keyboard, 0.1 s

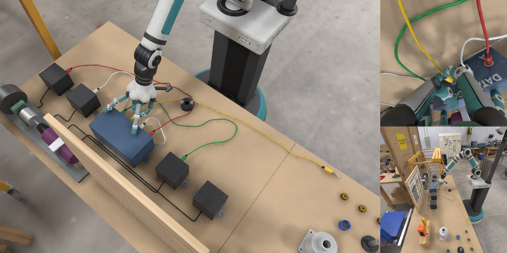R -184 961 579, -23 93 -29, -59 -37 -72, 158, tips 0 28 99, 9 -2 145, 70 94 129, -68 95 129, -9 -2 145. Base. Camera 1008, 1 88 48, 100 -1 0

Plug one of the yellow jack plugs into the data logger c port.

> a2 r1 s3 thumb 0 0 1
